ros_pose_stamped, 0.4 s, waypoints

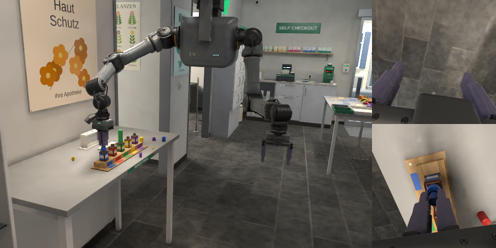R 478 -411 1005, 0 0 -100, -10 -99 0, 14. L 465 419 1026, 0 0 -100, 0 -100 0, 94. Base. Camera 1745 386 1473, -93 -27 -24, -29 96 3
right_pose: {position: {x: 0.4781, y: -0.4106, z: 1.0055}, orientation: {x: 0.999, y: -0.052, z: 0.000, w: 0.000}}
right_gripper: {position: 0.0139}
left_pose: {position: {x: 0.4654, y: 0.4193, z: 1.0256}, orientation: {x: 1.000, y: 0.000, z: 0.000, w: 0.000}}
left_gripper: {position: 0.0940}
base: {forward: 0.0000, left: 0.0000, turn_left: 0.000}

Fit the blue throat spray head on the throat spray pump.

right_pose: {position: {x: 0.4764, y: -0.4100, z: 1.0044}, orientation: {x: 0.999, y: -0.052, z: 0.000, w: 0.000}}
right_gripper: {position: 0.0249}
left_pose: {position: {x: 0.4650, y: 0.4198, z: 1.0258}, orientation: {x: 1.000, y: 0.000, z: 0.000, w: 0.000}}
